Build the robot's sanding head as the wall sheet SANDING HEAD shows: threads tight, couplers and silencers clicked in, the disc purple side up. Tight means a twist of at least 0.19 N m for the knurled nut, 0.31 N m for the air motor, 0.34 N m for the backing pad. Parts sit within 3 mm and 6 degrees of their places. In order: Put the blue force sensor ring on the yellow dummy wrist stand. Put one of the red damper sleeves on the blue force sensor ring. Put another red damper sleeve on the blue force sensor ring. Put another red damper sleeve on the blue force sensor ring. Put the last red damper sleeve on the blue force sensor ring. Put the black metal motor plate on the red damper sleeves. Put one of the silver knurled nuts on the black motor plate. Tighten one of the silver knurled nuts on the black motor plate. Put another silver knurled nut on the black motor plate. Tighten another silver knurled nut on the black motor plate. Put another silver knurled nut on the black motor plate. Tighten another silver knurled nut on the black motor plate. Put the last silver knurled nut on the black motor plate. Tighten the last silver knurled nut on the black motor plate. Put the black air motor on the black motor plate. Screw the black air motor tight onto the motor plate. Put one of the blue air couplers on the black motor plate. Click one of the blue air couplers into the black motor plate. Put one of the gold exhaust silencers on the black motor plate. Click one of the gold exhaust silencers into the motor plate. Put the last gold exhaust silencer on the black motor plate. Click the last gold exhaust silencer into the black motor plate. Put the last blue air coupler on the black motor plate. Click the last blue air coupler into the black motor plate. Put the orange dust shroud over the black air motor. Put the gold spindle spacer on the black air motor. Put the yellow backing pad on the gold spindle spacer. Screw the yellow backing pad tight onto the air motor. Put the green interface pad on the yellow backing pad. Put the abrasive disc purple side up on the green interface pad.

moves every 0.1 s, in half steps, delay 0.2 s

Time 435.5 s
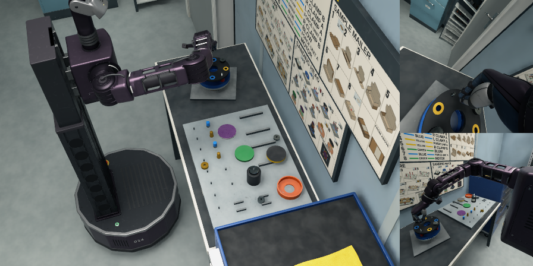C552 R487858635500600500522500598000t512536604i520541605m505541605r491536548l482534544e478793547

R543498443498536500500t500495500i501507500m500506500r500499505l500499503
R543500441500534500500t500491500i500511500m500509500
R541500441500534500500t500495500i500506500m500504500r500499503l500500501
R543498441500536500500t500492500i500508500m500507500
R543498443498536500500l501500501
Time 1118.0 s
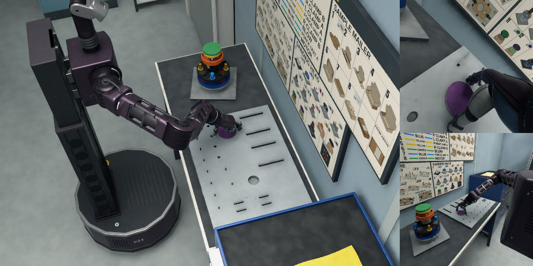C552 R503888556500600500597500524081t513490603i520589604m505590605r492534556l482532550e463811494

hold
hold
Rm501500501
hold
hold
hold
R500504502
hold
hold
hold
Rm501500500
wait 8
Rm500501500
hold
hold
hold
hold
Rt500505501i500496501m501497500
Rt500510501i500491501m500495500
Rm500494500
Rt500507500i500494500m500494500
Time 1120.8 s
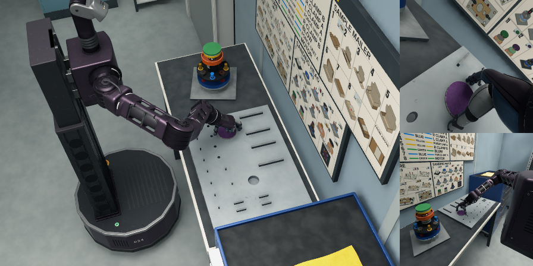C552 R504888556501600500597499524079t513495604i520584605m505589605r492534556l482532550e463811494

Rt500502501i500500501m500493501
Ri500499501m500493501
Rm500493501
Rt500501500i499500500
Rt499500500m500494501
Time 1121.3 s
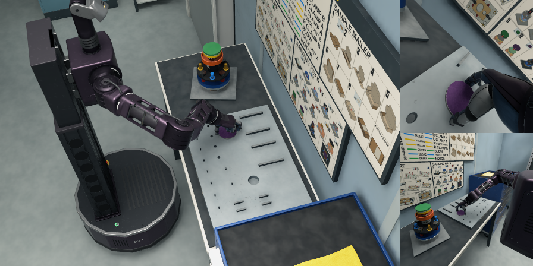C552 R504888557501600500597499524073t513497604i520583605m505583605r492534556l482532550e463811494

hold
Rm500494500
Rm500499500
Rt500505501i500498501m500498501r500500499
Rm500498501r500500498l501501498
Ri500498500r500500497
R498506500
Rr500500498l500500498
R498508502r500501498
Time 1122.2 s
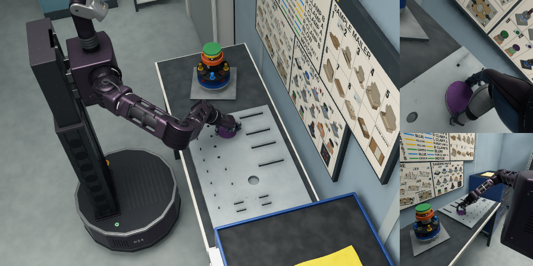C552 R503888556501600500597499524072t512498605i520583606m505583605r492534554l483533548e463811494

hold
hold
R498510500
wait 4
R498508500
R498506500
R498502500
R498498500
R498494500
R498492502
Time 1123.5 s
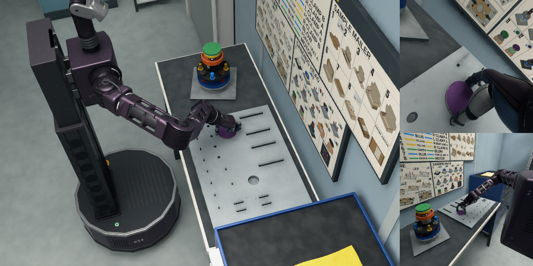C552 R503888556500600500597500524072t512498605i520583605m505583605r492535551l482533546e462811494

R498490502
R500490502
R500492502
R498492502
R498494502
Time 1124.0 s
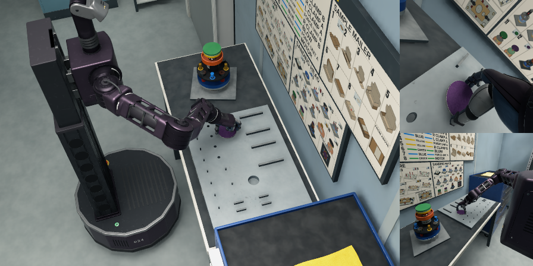C552 R503886556500600500597500524072t512498605i520583605m505582606r492535551l482533546e462810494

hold
hold
Rt501504501i500498501m500497500
R498498500
hold
hold
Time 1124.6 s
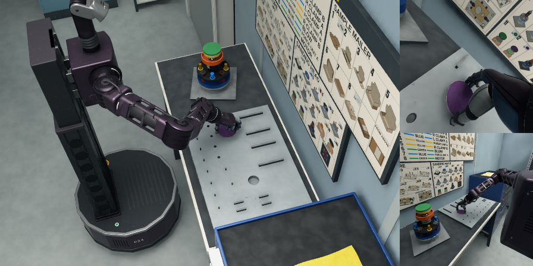C552 R503886557500600500597500524072t512498605i520583605m505582606r492535551l482533546e462810494

hold
R500498504
R499498508
R497498514
R495498518
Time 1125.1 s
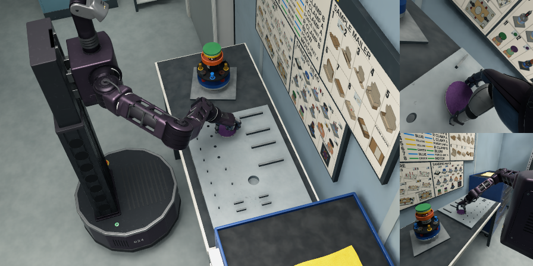C552 R503885557500600500597500524071t513498605i520582606m505582605r492535551l482533546e462810494

R494496522
R496496526
R496496528
R496496528
R496496524
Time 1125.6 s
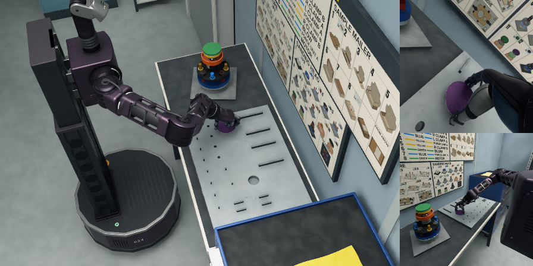C552 R503885562500600500597500524071t513498605i520582606m505582605r492535551l482533546e465810498

R496496520
R497498516t499503500
R497498514
R497498510
R497498508
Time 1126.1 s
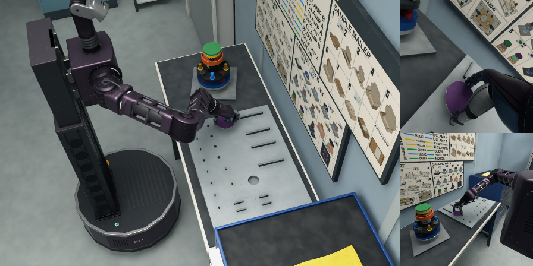C552 R502884567500600500597500524072t512498605i520582606m505581605r492535551l482533546e467810501

R498498504
hold
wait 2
R502498502500504500500
R506498504500508500500
R513498507500514500500
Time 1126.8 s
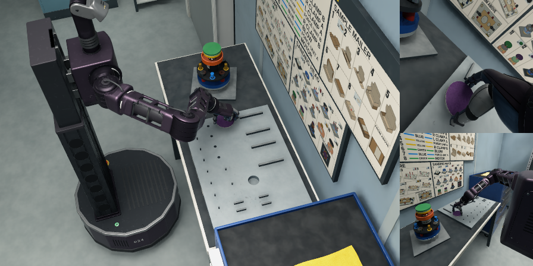C552 R502884568500600500597500523072t512498605i520582606m505581605r492535551l482533546e468811502

R519498510500520500500
R525498512498526500500
R529498512498532500500
R531498513498534498500e519500542
R531498513500534498500e518498546
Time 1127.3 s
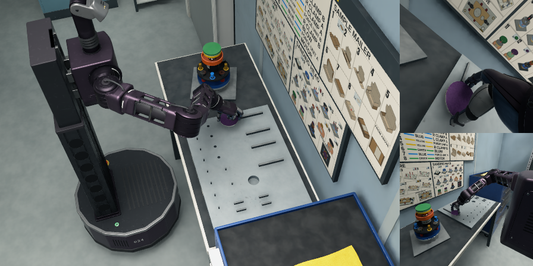C552 R507884569499600500600501507072t512498605i520582606m505581605r492535551l482533546e470811506

R533498515500534500500t501504501m500498500e518492548
R533498513500534500500e518488552
R533496513498532500500e518482556
R531496513498530498500e514482551
R529498512498526498500e512488549
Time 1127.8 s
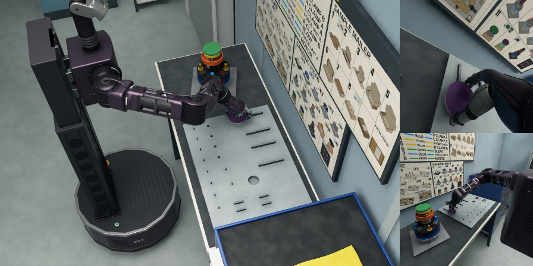C552 R516883573499600500597501475071t513498605i520582606m505581605r492535551l482533546e476809521

R525500510500520500500e509492541
R521502508500512500500e506494529
R517500507e502494520
R510504505e501500510
hold
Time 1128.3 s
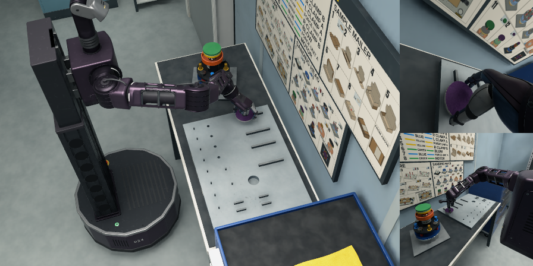C552 R523884575499600499592500460071t513498605i520582606m505581605r492535551l482533546e478807530

R498504500
hold
Rt499504500
R498498502
hold
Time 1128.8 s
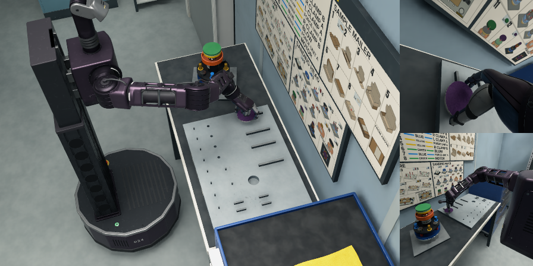C552 R524885575500600499592500460071t513498605i520582606m505581605r492535551l482533546e478807531

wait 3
R498500502
hold
R498502504
hold
R498502502
hold
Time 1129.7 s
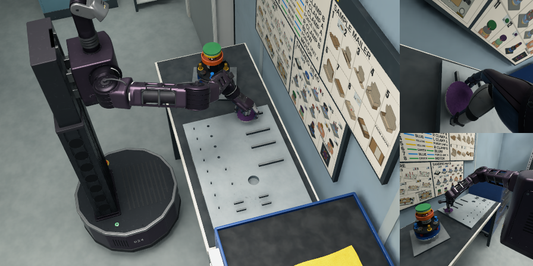C552 R524885575500600499592500460071t512498605i520582606m505581605r492535551l482533546e478807531

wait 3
Rt501502500i500499500m500499500
Rt500501500i500499500m500499500
Rt500498500i500502500m500502500
Rt500496500i500503500m500504500
Rt500494499i500504499m500506500r500500501l500500501
Rr500500502
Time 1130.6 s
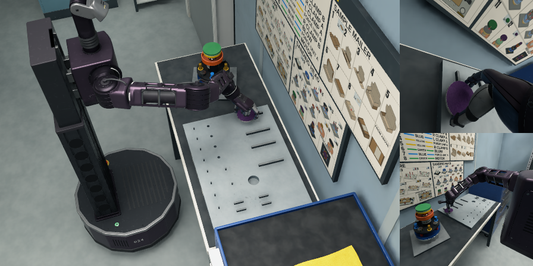C552 R524885575500600499592500460074t512497604i520583606m505582605r492535551l482533546e478808531

Rt501497499r500499502l500500501
Ri500502499r500499502l500500501
Ri500503499l500500501
Rr500500502l500500501
Rl500500501
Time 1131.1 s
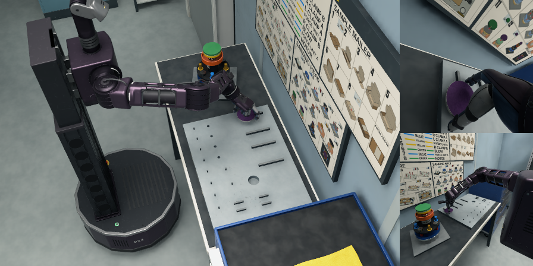C552 R523885575500600499592500460081t513491603i520585606m505588605r492534554l482533548e478808531

Rl500500502
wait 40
R498500500
hold
R498502500
R500502500
R500502500
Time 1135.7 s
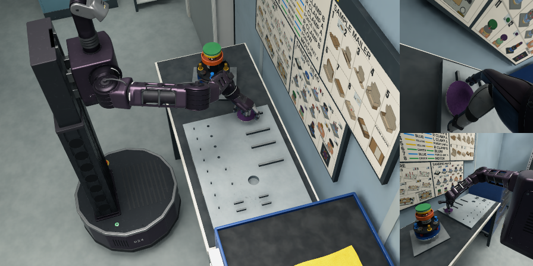C552 R524886575500600499592500460081t513490603i520587605m505588605r492534555l482533550e478808531

R500502500
hold
hold
R498500502
hold
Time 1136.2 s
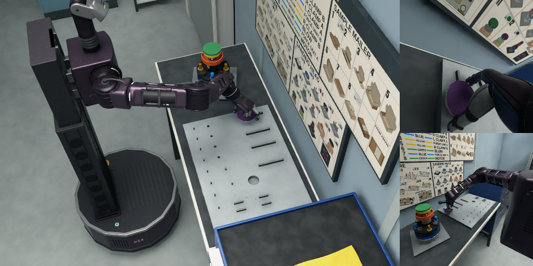C552 R524886575500600499592500460081t513490603i520587605m505588605r492534555l482533550e478808531

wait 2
Rt500510501i500495500m500495500
Ri500495500
Rt500508501i500497500m500495500
Rt500501501i500504499m500495500
Rm500495500
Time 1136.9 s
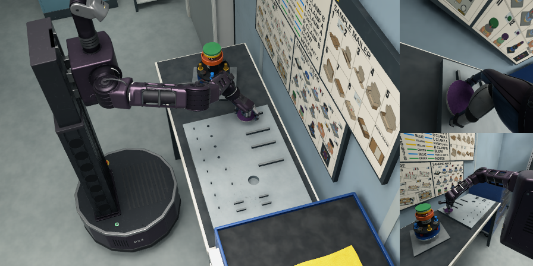C552 R524887575500600499592500460074t513497604i520583606m505583605r492534555l482533550e478808531

Rm500495500
Rt500505501i500501500m500499500
Rt500508501i500498501m500499500r500500498l500500498
hold
Rt499505500m500497500r500500497
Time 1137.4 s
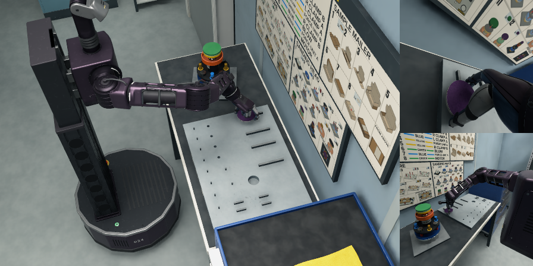C552 R524887575500600499592500460074t513497605i520586605m505582605r492534555l482533550e478808531

Rm500496500l500500498
Rr500500498
Rt500505501l501500498
hold
R498496502i500501500r499501499l500501499
R498494502
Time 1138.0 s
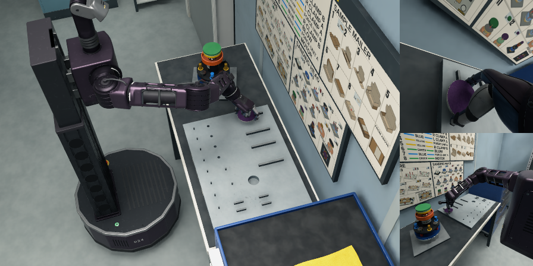C552 R524887575500600499592500460073t512498605i519584606m505582605r492534551l482533546e478808531

R498488502
R496484502
R496480502
R496478502
R496478502
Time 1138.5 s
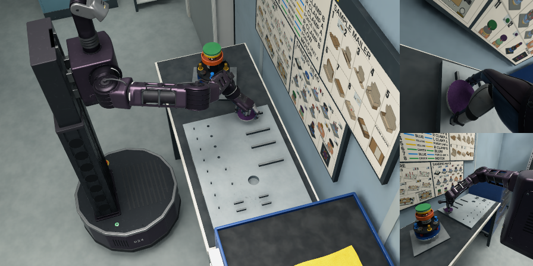C552 R524884575500600499592500460073t513498605i520586606m505582605r491534550l482534546e478807531

R496482504
R496486504
R498488502t500503500i500499500
R498490502
Rt500504500m500496500
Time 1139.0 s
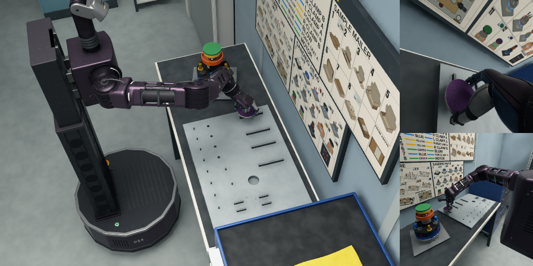C552 R523880575500600499592500460072t513499605i520586606m505582605r491534550l482534546e478804530

Ri500499500m500495500
hold
hold
R496492504500498500500t500506501i500499501
R494484505500496500500
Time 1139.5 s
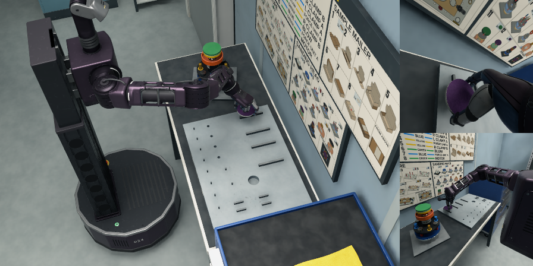C552 R523879576500600499592500460071t513499604i519584605m505581605r491534550l482534546e478804530

R491470511500494500500
R489460517500492500500
R486450523500488500500e498462502
R482444527500486500500e495446508
R480440528500486500500e493444507
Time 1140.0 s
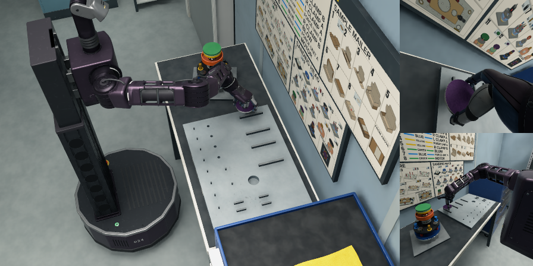C552 R522873578500600499594500465071t513499605i520585606m505581605r491534550l482534546e477799529

R479440530500486500500
R482440527500486500500
R482440529502486500500e490454503
R475444532502484500500e487448513
R471450538500482500500e489454517
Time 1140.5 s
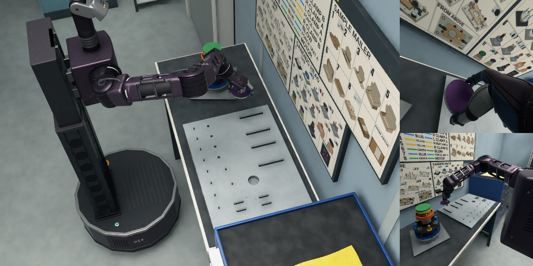C552 R518860584500600499597500476071t513499605i520585606m505581605r491534550l482534546e476789530

R469454542498482500500
R470454544500484500500
R471454542500484500500
R469452542500482500500
R469454542500482500500e482458523
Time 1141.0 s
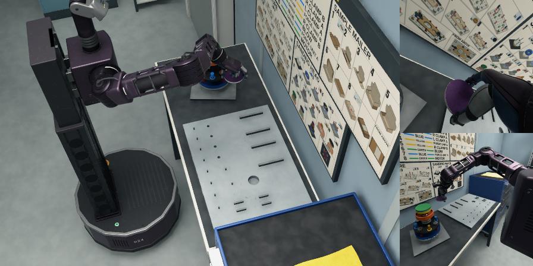C552 R511846595500600500600500492071t513499605i520585606m505581605r491534550l482534546e473777535

R468456544500484500500e480454526
R468470550500486500500e485470533
R468486554500486500500
R467496558498486500500
R467496560498488498500
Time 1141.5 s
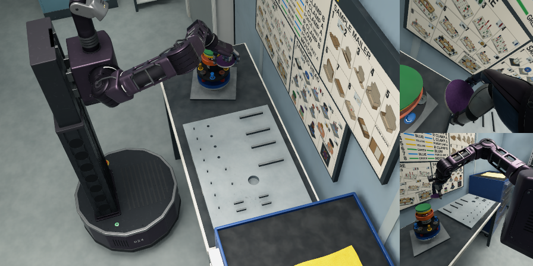C552 R504836605500600500600500505071t513499605i520585606m505581605r491534550l482534546e470770540

R465498561498488498500
R465498559500488498500
R468500554500490500500
R472502546500494500500
R479504536500496500500
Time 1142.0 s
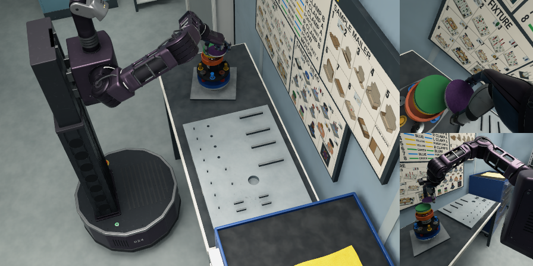C552 R495836621501600499599499517071t513499605i520585606m505581605r491534550l482534546e468770554

R484506529
R489508517
R493506507
R498504502
hold
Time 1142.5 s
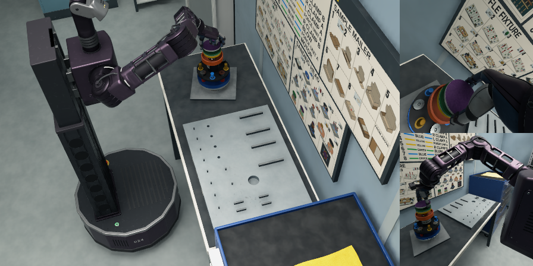C552 R491837628501600498598499519071t513499605i520585606m505581605r491534550l482534546e468771560

hold
hold
R498500500502500498500
hold
R498502500506500498500
R498504502510500497500
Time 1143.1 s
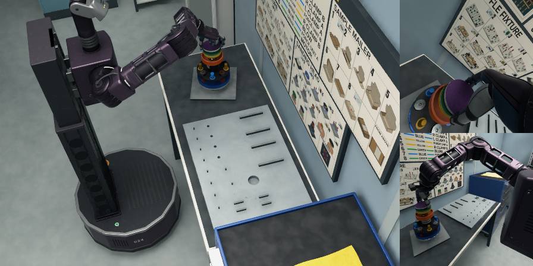C552 R491838628502600499598498519071t513499605i520585606m505581605r491534550l482534546e468771560

R498506500510500497500
R500504500
R498504500
R498504500
hold
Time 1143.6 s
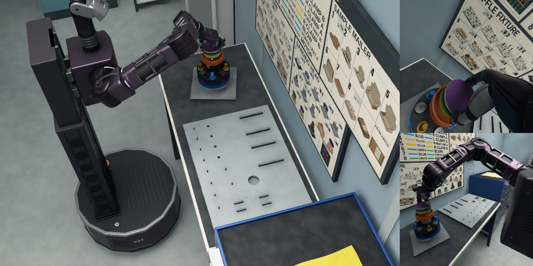C552 R492839628503600505598496519071t513499605i520585606m505581605r491534550l482534546e469772558

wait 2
R498500502
R500500502
hold
R498502502
R498504502
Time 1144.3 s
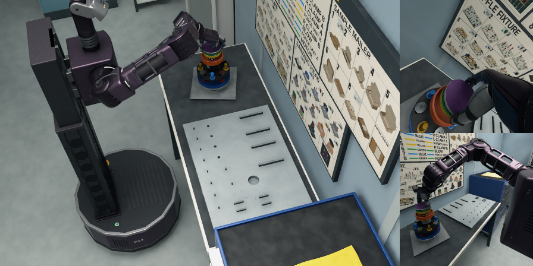C552 R492840628503600505598496519071t513499605i520585606m505581605r491534550l482534546e469772558

hold
R498502502
hold
hold
hold
hold
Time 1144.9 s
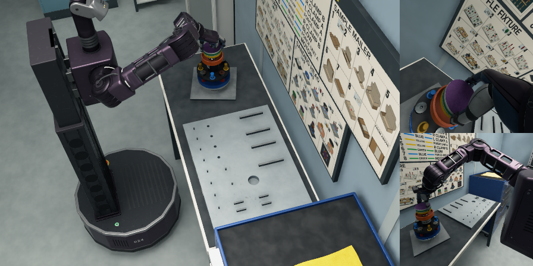C552 R492840628503600505598496519071t513499605i520584606m505581605r491534550l482534546e469773558

R498500500
hold
R498502500
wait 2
R500502500
hold
R498502502
hold
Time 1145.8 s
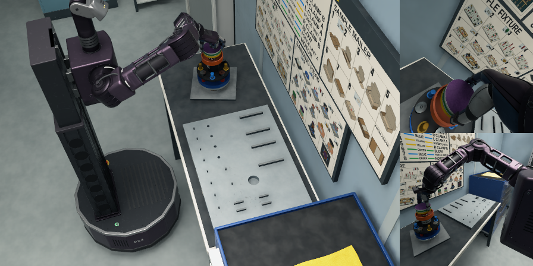C552 R492841628504600505598496519071t513499605i520584606m505581605r491534550l482534546e469773558

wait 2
Rt500503500i500499500m500498500
Rt500499500i500499500m500499500
Rt500498500i500502499m500502500
Rt500496500m500504500
Rt500492499i500503500m500510500r500500501l500500501
Ri500502500m500508501r500499502l500499502
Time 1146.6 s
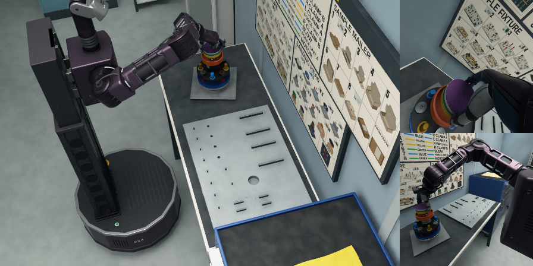C552 R492841628503600505598496519073t513497604i520585606m505581605r491534550l482534546e469773558

Ri500502500m500504500r500499504l501499502
Rl501499502
Rl501499502
Rr500500501
Rl500500501
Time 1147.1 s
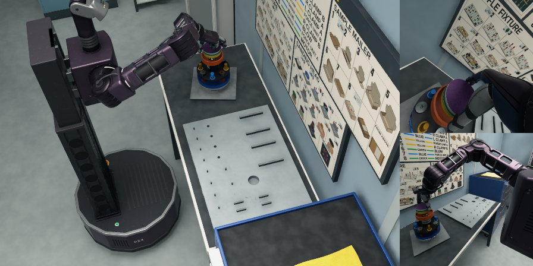C552 R492841628503600505598496519081t513489603i520587605m505590605r491533555l482532549e469773558

Ri500502499
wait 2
R498498500
R498496500
R498490500
R498486502e494488500
R498484502e494486500
R498484502
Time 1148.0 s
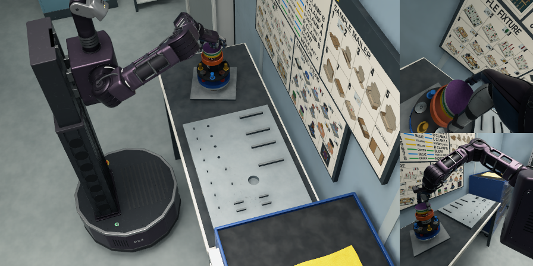C552 R492840628503600505598496519081t513489603i519585605m505590605r491533555l482533550e469772558

R498482500
R498484500t500509501i500497500m500494500
R500490504494500503500t500516501i500490500m500488500
R499498508489500507500t500515501m500487500
R499504510492500505500t500512500m500488500
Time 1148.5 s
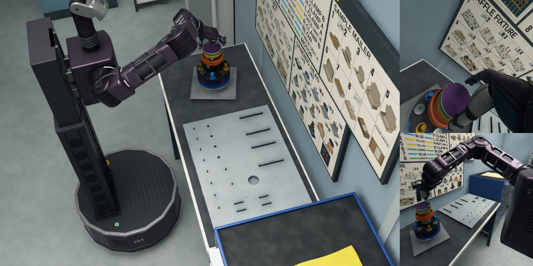C552 R492836628503600504598497519071t513498604i519580607m505584605r491533555l482533550e468770558

R498506506t500506500i501493499m500489500
Rt500504500i501497500m500495500
R498502500500500500500i500496500m500496500
R498502500t500503500i500499500m500499500
Rt501512499i499495500m500495500r500501499l500500499
